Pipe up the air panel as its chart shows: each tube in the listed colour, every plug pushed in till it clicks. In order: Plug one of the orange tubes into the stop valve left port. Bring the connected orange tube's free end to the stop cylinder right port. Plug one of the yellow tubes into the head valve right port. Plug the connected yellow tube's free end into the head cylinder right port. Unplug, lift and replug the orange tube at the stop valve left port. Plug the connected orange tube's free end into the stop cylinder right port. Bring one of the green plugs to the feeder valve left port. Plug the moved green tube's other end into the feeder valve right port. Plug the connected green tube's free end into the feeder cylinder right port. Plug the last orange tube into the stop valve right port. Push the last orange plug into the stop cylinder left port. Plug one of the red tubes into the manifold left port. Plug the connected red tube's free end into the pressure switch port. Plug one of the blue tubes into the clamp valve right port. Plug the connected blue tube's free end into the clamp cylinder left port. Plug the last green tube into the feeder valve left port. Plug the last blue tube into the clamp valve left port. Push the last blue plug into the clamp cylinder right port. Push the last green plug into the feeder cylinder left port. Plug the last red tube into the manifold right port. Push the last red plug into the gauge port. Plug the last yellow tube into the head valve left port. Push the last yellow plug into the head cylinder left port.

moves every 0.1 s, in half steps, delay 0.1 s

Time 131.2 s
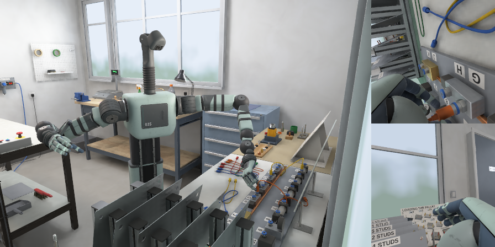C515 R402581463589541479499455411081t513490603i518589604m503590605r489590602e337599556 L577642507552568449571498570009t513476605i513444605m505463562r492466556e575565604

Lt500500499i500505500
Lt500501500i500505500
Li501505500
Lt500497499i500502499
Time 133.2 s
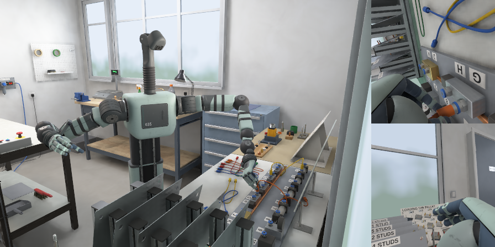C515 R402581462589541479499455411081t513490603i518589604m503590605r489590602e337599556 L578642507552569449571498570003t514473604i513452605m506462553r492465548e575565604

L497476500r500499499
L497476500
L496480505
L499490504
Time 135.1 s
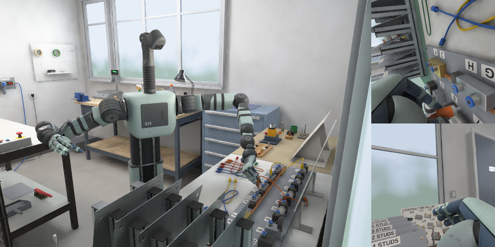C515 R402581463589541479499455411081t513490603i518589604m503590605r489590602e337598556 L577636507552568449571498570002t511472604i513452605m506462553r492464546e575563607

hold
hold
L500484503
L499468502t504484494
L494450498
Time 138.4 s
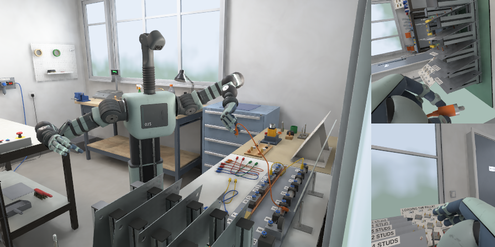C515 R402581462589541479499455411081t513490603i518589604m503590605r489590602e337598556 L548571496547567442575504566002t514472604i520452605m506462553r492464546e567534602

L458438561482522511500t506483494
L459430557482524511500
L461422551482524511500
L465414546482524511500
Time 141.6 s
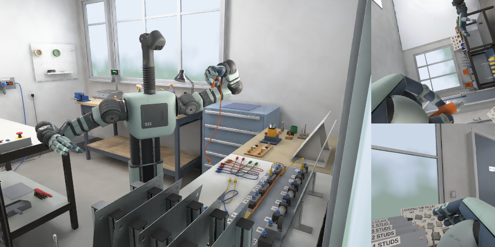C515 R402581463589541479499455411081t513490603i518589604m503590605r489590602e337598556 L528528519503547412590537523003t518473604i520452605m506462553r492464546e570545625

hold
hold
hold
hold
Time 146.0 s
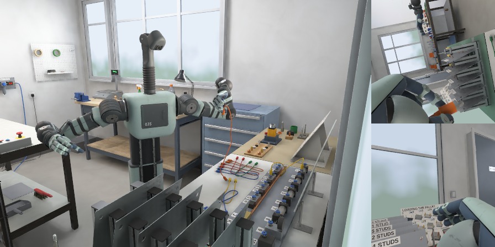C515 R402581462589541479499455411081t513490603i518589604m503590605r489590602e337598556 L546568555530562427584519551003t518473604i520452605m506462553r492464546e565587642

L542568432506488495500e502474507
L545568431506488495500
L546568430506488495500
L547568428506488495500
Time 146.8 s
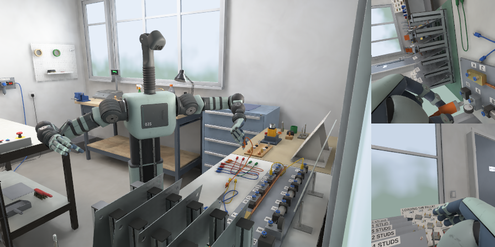C515 R402581463589541479499455411081t513490603i518589604m503590605r489590602e337598556 L566599525547568443575504566003t518473604i520452605m506462553r492464546e570570636

L534586443504492498500
L529592449502494497500
L523596457
L517592465
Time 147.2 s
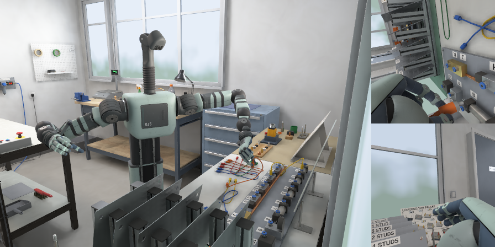C515 R402581463589541479499455411081t513490603i518589604m503590605r489590602e337598556 L574619513552569449571499571003t518473604i520452605m506462553r492464546e574559621

L509580474
L505560484
L502540491
L501522496499500502500
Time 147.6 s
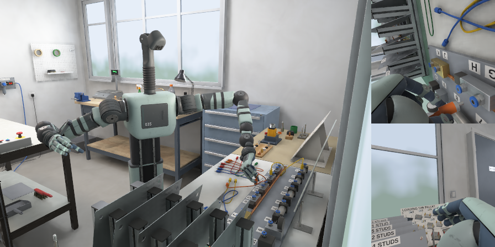C515 R402581462589541479499455411081t513490603i518589604m503590605r489590602e337598556 L577635508552568449571499571003t518473604i520452605m506462553r492464546e575560608

L498506499
hold
L499498502
hold
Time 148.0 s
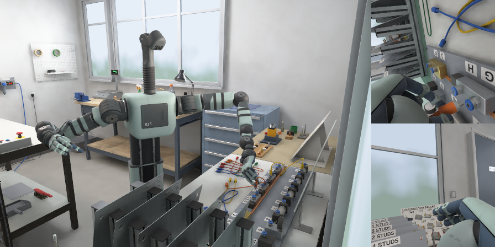C515 R402581463589541479499455411081t513490603i518589604m503590605r489590602e337598556 L577636507552568449571500571003t518473604i520452605m506462553r492464546e575561605

hold
L502502501496500499500
L504502501491500498500
L504502501490500497500
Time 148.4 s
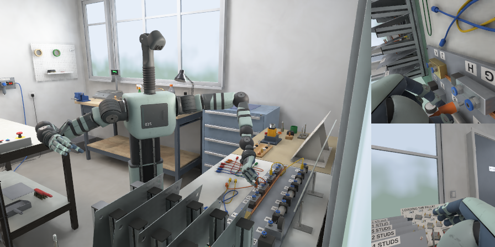C515 R402581463589541479499455411081t513490603i518589604m503590605r489590602e337598556 L577637507552566446571501571003t518473604i520452605m506462553r492464546e575562605

L504504501490500497500
L504504501490500497500
L503504500490500497500
L502506501
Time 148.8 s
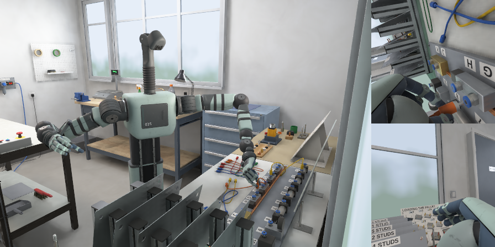C515 R402581463589541479499455411081t513490603i518589604m503590605r489590602e337598556 L578638507554562442571504570003t518473604i520452605m506462553r492464546e575564606

L499508502
L499508502497500500500
L499508504496500502500
L501508506498500503500
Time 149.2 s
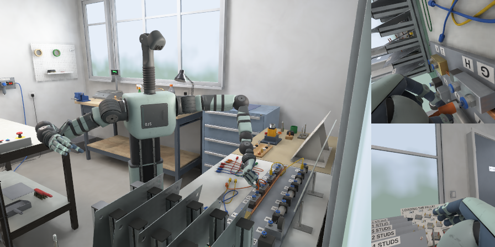C515 R402581463589541479499455411081t513490603i518589604m503590605r489590602e337598556 L578639506553560440571507570003t517473604i520452605m506462553r492464546e575566605

L502510504498500503500
hold
hold
hold
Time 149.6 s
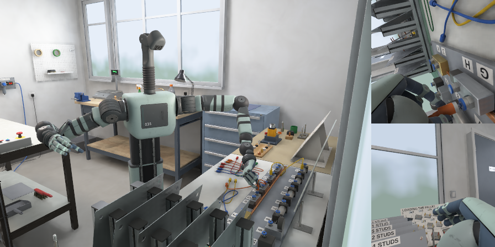C515 R402581463589541479499455411081t513490603i518589604m503590605r489590602e337598556 L578640506553559439571509570003t516472604i520452605m506462553r492464546e575566605

L502510507500500503500t505476489i499525486
L502512507498500503500t505472487i500528484
L504514508498500503500t506471486
L501512506t507471486i504525486
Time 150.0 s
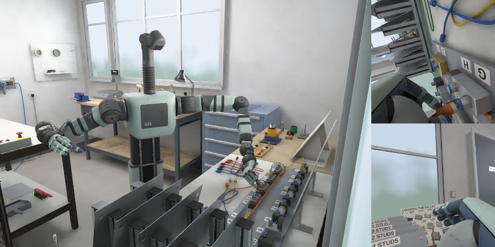C515 R402581463589541479499455411081t513490603i518589604m503590605r489590602e337598556 L578641507552559438571511570002t515472604i514453605m506462553r492464546e575567605

L499510504500500503500i505524487
hold
hold
hold
L498500503t505478491i504519491
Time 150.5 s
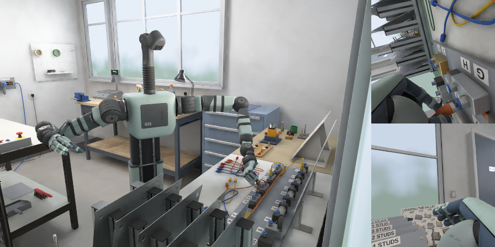C515 R402581463589541479499455411081t513490603i518589604m503590605r489590602e337598556 L579641507551559438570512570002t515472604i513453605m506462553r492464546e575568605

L498494503t502492498i501507498
L499494502t500501500i500499500
hold
Lt500501500
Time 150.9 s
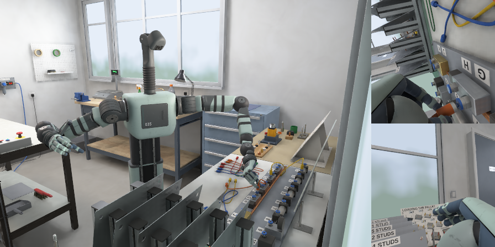C515 R402581462589541479499455411081t513490603i518589604m503590605r489590602e337598556 L579640507551560438571512570005t515474605i513451605m506462553r492464546e575567606

Li500500499
Lt500502500i500498500
Lt499505500i499494500m500501502r500501503
Lt498504499i499494500m500500504r500502505
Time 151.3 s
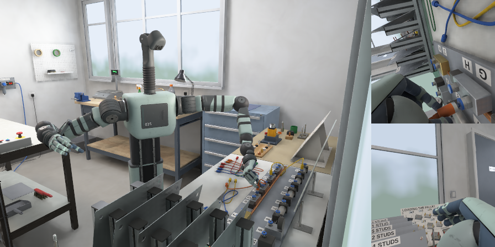C515 R402581463589541479499455411081t513490603i518589604m503590605r489590602e337598556 L578640507551560438571512570007t515476605i513449605m506462553r492464547e575567606

Lt498502500m500501507r500502507
Lt499500500i500498500
L499500502t499499500m499499503r500500504
L496502502m499500502e502504501
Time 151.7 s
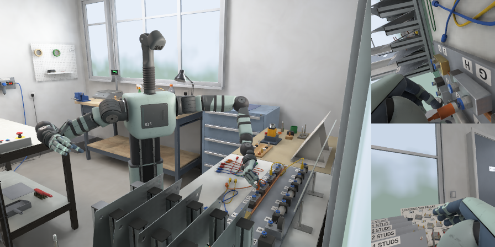C515 R402581463589541479499455411081t513490603i518589604m503590605r489590602e337598556 L578640507551560438571512570012t513478604i513444605m506463559r492467554e575567606

L496502502e500506500
L496502502m500501503e501502498
Lm500500502e500502497
hold
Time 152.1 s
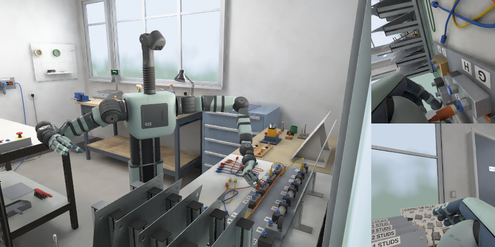C515 R402581463589541479499455411081t513490603i518589604m503590605r489590602e337598556 L578641507551560438570512570011t513478604i513444605m505464562r492466555e575568606

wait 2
Lt500497500i500502500
Lt500496500i500504500
Lt500496500
Lt500496500i500504500
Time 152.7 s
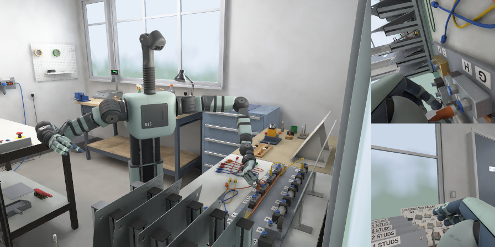C515 R402581463589541479499455411081t513490603i518589604m503590605r489590602e337599556 L578641507551560438570512570008t513476604i513446605m505463562r492466555e575568606

Lt500496500i500504500
Lt500496500i500504500
Lt500501500
Lt501496499i501504499
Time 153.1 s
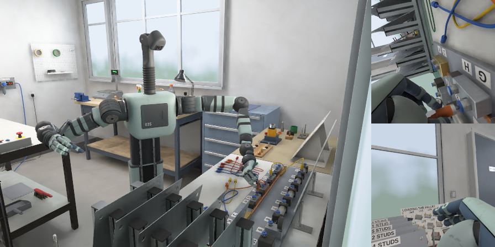C515 R402581463589541479499455411081t513490603i518589604m503590605r489590602e337599556 L578641507551560438570512570004t512473605i513449606m505463562r492466555e575568606

Lt501491497i501509497m500500497r500500498
Lt502486495i502511495
Li502511496r500500497
Lt501487496i502511496m500500497
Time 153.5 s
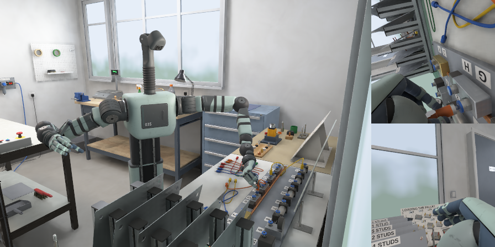C515 R402581463589541479499455411081t513490603i518589604m503590605r489590602e337599556 L578641507551560438570512570002t513472604i513451605m505463560r492466553e575568606

Lr500500498
Li502512496m500500497r500500498
Lm500500497r500500498
hold
Lt502488496m500500498r500500498
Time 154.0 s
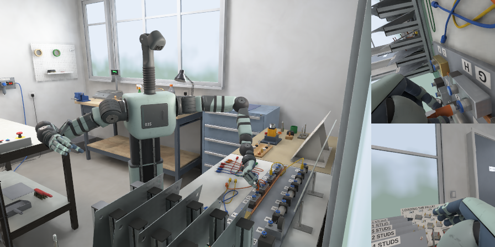C515 R402581463589541479499455411081t513490603i518589604m503590605r489590602e337599556 L578641507551560438570512570002t512471604i514450605m505463556r492466550e575568606

Lm500500498
hold
L499502504t503481493i503519492m500499499r500499499
L501504506499500502500t504473488i505526487
L501506506498500503500t504473487i505527486
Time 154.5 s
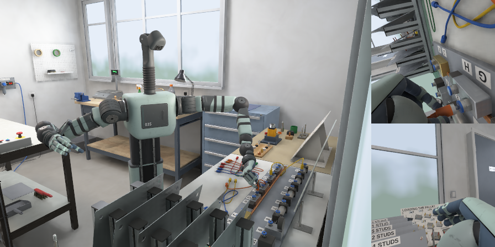C515 R402581463589541479499455411081t513490603i518589604m503590605r489590602e337599556 L578641507551560438571512570002t512471604i513451605m505463553r492466548e575568606

L501508506498500503500m500500499r500499499
L501510506499500502500
hold
hold
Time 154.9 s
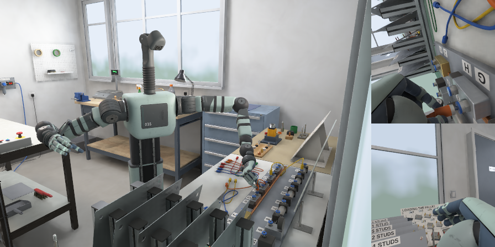C515 R402581463589541479499455411081t513490603i518589604m503590605r489590602e337599556 L578641507550559437570515569001t511469603i513450605m505462553r492465547e575569606

L504510505499500502500
L505514506498500503500
L505516506499500504500t507475488i505528485r500499500
L505518506500500503500
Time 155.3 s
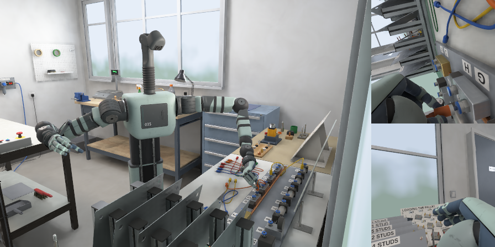C515 R402581463589541479499455411081t513490603i518589604m503590605r489590602e337599556 L578641507549558435570517569000t510469603i513450605m505462553r492464547e575570606

hold
hold
hold
hold
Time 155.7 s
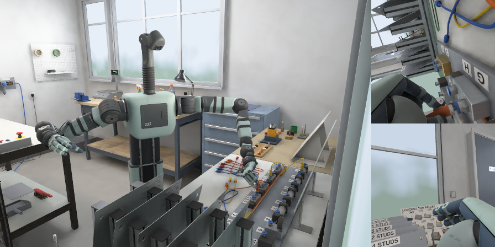C515 R402581463589541479499455411081t513490603i518589604m503590605r489590602e337598556 L578642507548558434570519569000t510469603i513450605m505462553r492464547e575570605

L503518510503498502500
Lt509476488
L504520511502500501500
L503520512502500501500
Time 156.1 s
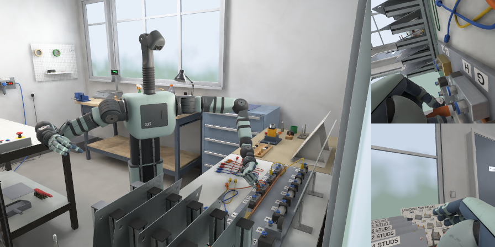C515 R402581463589541479499455411081t513490603i518589604m503590605r489590602e337598556 L578642507548558435570520569000t510469603i513450605m505462553r492464547e575571605

hold
hold
hold
L504522508503500502500
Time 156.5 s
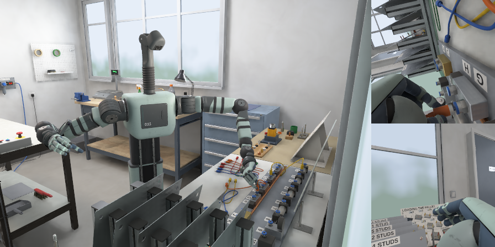C515 R402581463589541479499455411081t513490603i518589604m503590605r489590602e337598556 L578642508548557434570521569000t510469603i513449605m505462553r492464547e575571605

L506524509
L507522510503500502500
Lt509476489
L503518510
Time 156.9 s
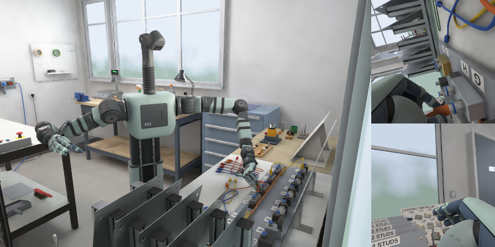C515 R402581463589541479499455411081t513490603i518589604m503590605r489590602e337598556 L578643508547558433570522568000t511468603i513449605m505462553r492464547e575572605

L501518508
L501516506
L499516504
L501516506
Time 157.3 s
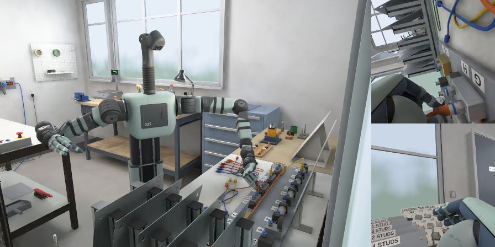C515 R402581463589541479499455411081t513490603i518589604m503590605r489590602e337598556 L578643508547558433570522568000t511469603i513449605m505462553r492464547e575572605

L503516510
hold
Lt511477489i506528485
hold
hold
